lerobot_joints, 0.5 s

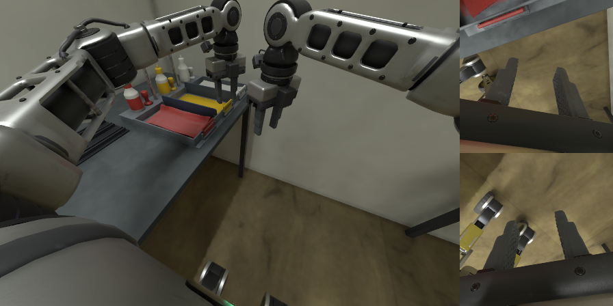R joints 100 -6 -87 64 98 -96 12, 457 89 971, 0 1 -100, 85 -53 0, 44. L joints 97 35 -87 64 92 -99 87, 562 255 970, 0 0 -100, 85 -53 0, 44. Torso joints 342. Base. Head 25 46. Camera 113 34 1217, 63 29 -72, 42 -91 0
{"right_j1.pos": 99.7, "right_j2.pos": -5.6, "right_j3.pos": -87.1, "right_j4.pos": 63.5, "right_j5.pos": 98.1, "right_j6.pos": -95.8, "right_j7.pos": 11.8, "right_grip.pos": 40, "left_j1.pos": 97.4, "left_j2.pos": 34.8, "left_j3.pos": -86.6, "left_j4.pos": 63.6, "left_j5.pos": 91.8, "left_j6.pos": -99.5, "left_j7.pos": 86.9, "left_grip.pos": 40, "t1.pos": 342.4, "forward.pos": 0.0, "left.pos": 0.0, "turn_left.pos": 0.0, "pan.pos": 24.9, "tilt.pos": 45.9}

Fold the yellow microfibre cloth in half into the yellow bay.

{"right_j1.pos": 99.7, "right_j2.pos": -5.7, "right_j3.pos": -87.1, "right_j4.pos": 63.5, "right_j5.pos": 98.1, "right_j6.pos": -95.8, "right_j7.pos": 11.9, "right_grip.pos": 40, "left_j1.pos": 97.4, "left_j2.pos": 34.9, "left_j3.pos": -86.6, "left_j4.pos": 63.7, "left_j5.pos": 91.8, "left_j6.pos": -99.5, "left_j7.pos": 86.8, "left_grip.pos": 40, "t1.pos": 342.4, "forward.pos": -0.9, "left.pos": 0.0, "turn_left.pos": 7.2, "pan.pos": 24.9, "tilt.pos": 45.9}
